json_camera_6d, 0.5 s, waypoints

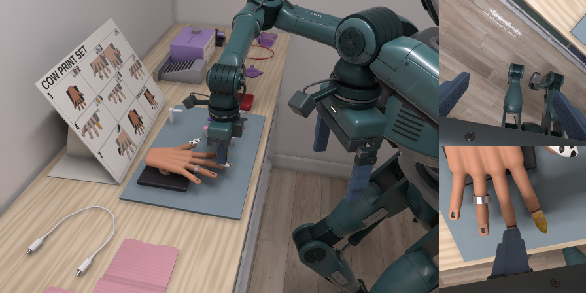R 6 28 946, -2 80 60, 22 -58 78, 0. L 178 32 610, -1 80 60, -19 -59 78, 110. Base. Camera 666, 1 -80 -60
{"right": {"position": [0.006, 0.028, 0.946], "rotation": [-0.975, -0.150, 0.166, 0.223, -0.581, 0.783], "gripper": 0.000}, "left": {"position": [0.178, 0.032, 0.610], "rotation": [-0.982, 0.104, -0.160, -0.191, -0.590, 0.784], "gripper": 0.110}, "base": [0.000, 0.000, 0.000]}

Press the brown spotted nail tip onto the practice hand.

{"right": {"position": [0.006, 0.033, 0.950], "rotation": [-0.975, -0.147, 0.168, 0.223, -0.583, 0.781], "gripper": 0.000}, "left": {"position": [0.178, 0.032, 0.610], "rotation": [-0.982, 0.105, -0.160, -0.191, -0.590, 0.784], "gripper": 0.110}, "base": [0.000, 0.000, 0.000]}
